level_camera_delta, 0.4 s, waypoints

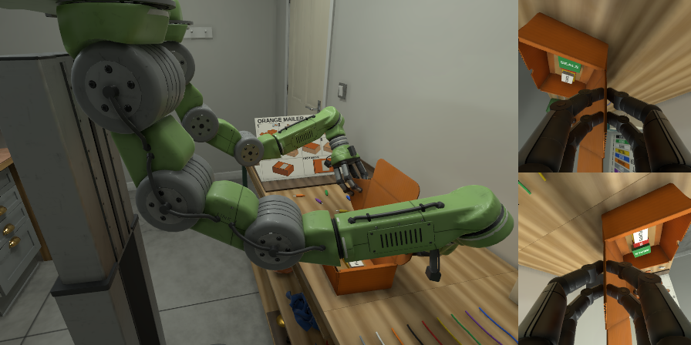R 346 436 538, 8 74 66, -97 -10 23, 0, tips 19 -5 145, 18 7 146, -18 7 146, -18 -5 145. L 305 438 808, 27 75 -61, 86 10 50, 0, tips 19 6 146, 18 -5 146, -18 -5 146, -18 6 146. Base. Camera 1464, -1 42 91, 100 2 0

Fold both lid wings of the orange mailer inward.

R482500510496553496500t500531478i500456463m500456463r500542465 L486499486504447498500t500467476i500545461m500544462r500457464 B500500500
